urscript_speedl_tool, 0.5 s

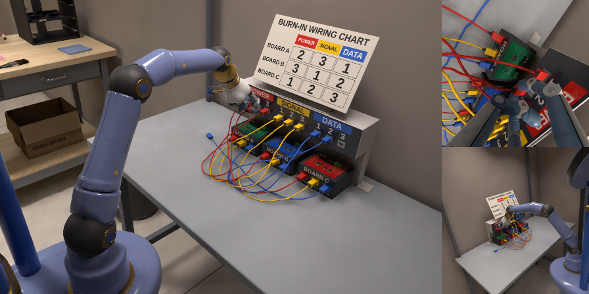R 105 541 1113, 41 83 38, 60 -56 57, 22, tips 0 28 101, 14 4 143, -14 4 144. Base. Camera 1569, 1 53 85, 100 -3 0

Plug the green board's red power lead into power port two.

speedl(in_tool([-0.001, 0.030, 0.019, 0.02, 0.02, 0.02]), a=5)
rq_move(241)
set_thumb([0.000, 0.000, 0.000])
set_index([0.000, 0.000, 0.000])
set_middle([0.000, 0.000, 0.000])
set_base([0.000, 0.000, 0.000])
